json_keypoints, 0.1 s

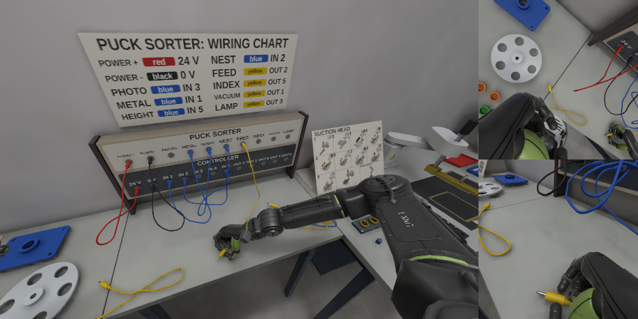R 392 -51 -3, -28 45 -85, 85 53 0, 6, tips 18 31 107, 18 62 108, 6 43 74, -10 40 66, -22 39 59. L 349 300 326, -4 -87 -49, -37 -44 82, 14, tips 17 -26 106, 17 -68 108, 7 -44 74, -10 -40 66, -21 -39 59. Base. Head -17 36. Camera 106 -24 607, 77 -24 -59, -29 -96 0
{"right": {"points": [426.1, -105.0, 98.6, 380.9, -58.1, -3.1, 403.4, -44.1, -3.1], "thumb": [18.0, 31.3, 106.6], "index": [17.8, 62.1, 107.7], "middle": [6.2, 43.4, 74.5], "ring": [-9.8, 40.1, 66.4], "little": [-21.5, 39.3, 59.2]}, "left": {"points": [353.9, 404.1, 385.0, 342.3, 292.1, 340.4, 355.0, 307.0, 312.5], "thumb": [17.1, -26.5, 106.5], "index": [17.3, -67.5, 108.0], "middle": [6.6, -43.6, 73.7], "ring": [-9.6, -40.1, 65.9], "little": [-21.1, -39.2, 59.3]}, "base": [0.0, 0.0, 0.000], "head": [-0.297, 0.627]}

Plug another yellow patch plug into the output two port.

{"right": {"points": [425.6, -105.8, 97.7, 381.7, -58.1, -3.9, 401.2, -46.0, -4.1], "thumb": [18.0, 33.3, 106.6], "index": [18.8, 57.1, 107.7], "middle": [6.1, 43.5, 75.2], "ring": [-9.9, 40.9, 65.9], "little": [-21.4, 39.3, 59.1]}, "left": {"points": [353.7, 403.9, 385.3, 342.1, 291.8, 340.6, 354.8, 306.9, 312.7], "thumb": [17.1, -26.4, 106.0], "index": [17.2, -67.8, 108.2], "middle": [6.6, -43.6, 73.8], "ring": [-9.7, -40.3, 65.3], "little": [-20.8, -39.0, 58.9]}, "base": [-0.1, 0.0, 0.000]}
